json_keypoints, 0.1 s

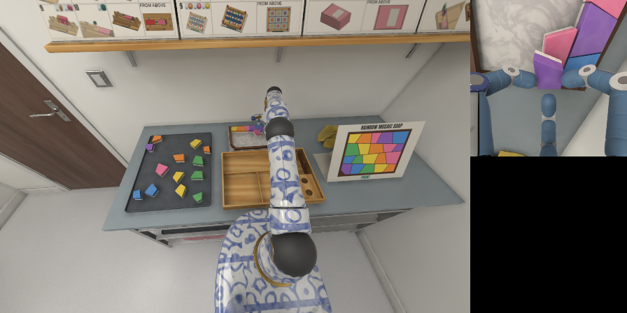R 735 -82 78, 14 1 -99, 95 -28 13, 26, tips 0 -24 133, 22 12 133, -12 7 128. Base. Camera 15 146 745, 61 -4 -79, -6 -100 0
{"arm": {"points": [718.2, -83.5, 196.6, 712.8, -76.2, 74.8, 756.2, -88.8, 80.7], "thumb": [0.0, -23.8, 133.0], "index": [21.7, 12.5, 133.3], "middle": [-11.8, 6.9, 127.7]}, "base": [0.0, 0.0, 0.000]}

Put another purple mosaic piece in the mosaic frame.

{"arm": {"points": [724.8, -101.6, 194.6, 728.6, -95.2, 73.9, 756.8, -106.1, 78.0], "thumb": [0.0, -16.0, 129.2], "index": [13.8, 2.3, 127.2], "middle": [-12.4, 7.0, 127.5]}, "base": [0.0, -0.1, 0.000]}
